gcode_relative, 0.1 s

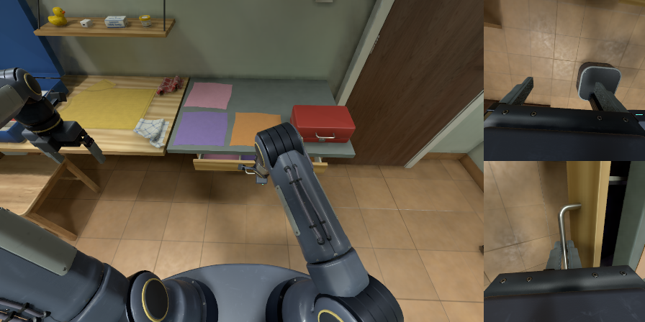R 614 -84 715, 47 -1 -88, 88 -2 47, 10. L 419 460 1073, 0 0 -100, 0 -100 0, 110. Base. Head 0 52. Camera 49 2 1536, 61 0 -79, 0 -100 0

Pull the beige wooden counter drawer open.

T1 G91 G1 X-9.7 Y0.3 Z0.1 A0.0 B0.0 C0.0 S0.0
